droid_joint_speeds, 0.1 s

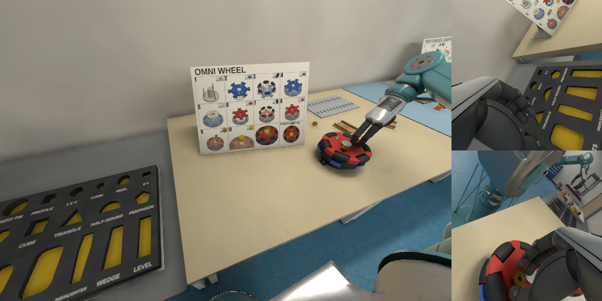R joints 96 84 -75 57 121 -116 -113, 362 -584 95, -1 4 -100, -9 100 4, 26, tips 15 26 124, 24 67 125, 6 68 125. L joints -11 75 61 131 104 -89 0, 363 361 173, 0 0 -100, -82 58 0, 31, tips 15 -24 125, 24 -70 126, 6 -70 125. Torso joints 207. Base. Head -23 44. Camera 187 -31 414, 66 -27 -70, -38 -92 0

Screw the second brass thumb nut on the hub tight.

[1.58, -0.08, -1.94, -0.07, 0.21, -0.01, -0.40, 0.73, 0.000, 0.000, 0.000, 0.000, 0.000, 0.000, 0.000, 0.000, 0.000, 0.00, -0.01, 0.01, 0.00, 0.00, -0.01, 0.00, 0.67, 0.000, 0.000, 0.000, 0.000, 0.000, 0.000, 0.000, 0.000, 0.000, 0.000, 0.000, 0.000, 0.00, 0.00, 0.00]
